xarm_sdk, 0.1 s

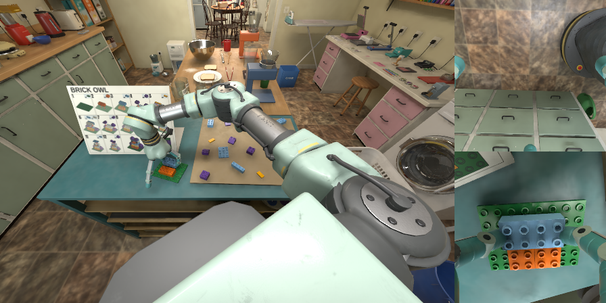R 539 -16 900, -2 -3 -100, -99 -14 2, 109, tips 0 -36 145, 36 21 147, -95 55 130. L 359 429 1095, 0 0 -100, 0 -100 0, 142, tips 0 82 147, 71 -41 147, -71 -41 147. Base. Head -32 50. Camera 91 -38 1432, 54 -34 -77, -53 -85 0
right.set_servo_cartesian([538.9, -15.9, 900.3, 178.6, -1.3, -82.1])
right.set_gripper_position(650)
right.move_thumb(0.0, -36.0, 145.1)
right.move_index(35.7, 21.1, 147.2)
right.move_middle(-95.1, 54.6, 129.5)
left.set_servo_cartesian([358.6, 429.1, 1094.8, 179.9, 0.1, 0.0])
left.set_gripper_position(850)
left.move_thumb(0.0, 82.0, 146.6)
left.move_index(71.1, -41.1, 146.5)
left.move_middle(-71.1, -41.0, 146.5)
base.move(0.0, 0.0, 0.0)
head.move(-31.9, 50.0)

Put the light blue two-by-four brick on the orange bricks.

right.set_servo_cartesian([535.4, -13.1, 896.9, 178.6, -1.3, -82.1])
right.set_gripper_position(562)
right.move_thumb(0.0, -23.7, 141.5)
right.move_index(24.5, 5.7, 143.2)
right.move_middle(-95.2, 54.6, 129.5)
left.set_servo_cartesian([358.6, 429.0, 1094.8, 179.9, 0.2, 0.0])
base.move(0.0, 0.1, 0.0)
head.move(-31.8, 50.0)
